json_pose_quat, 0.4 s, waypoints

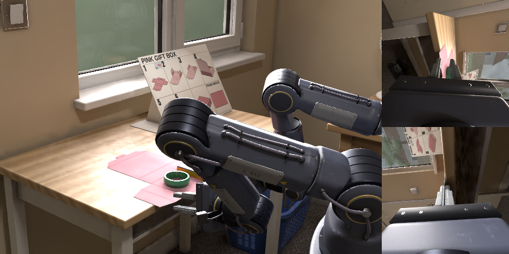R 559 -159 2, 100 1 0, 0 0 -100, 1. L 496 179 34, 97 -6 -22, 20 -22 95, 22. Base. Camera -176 1061 609, 56 -76 -32, -80 -60 3
{"right": {"position": [0.559, -0.159, 0.002], "rotation": [0.503, -0.503, 0.498, -0.496], "gripper": 0.001}, "left": {"position": [0.496, 0.179, 0.034], "rotation": [0.407, 0.620, 0.475, 0.474], "gripper": 0.022}, "base": [0.000, 0.000, 0.000]}

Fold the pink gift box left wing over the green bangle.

{"right": {"rotation": [0.502, -0.503, 0.498, -0.497], "gripper": 0.000}, "left": {"position": [0.508, 0.167, 0.012], "rotation": [0.473, 0.535, 0.496, 0.494]}}
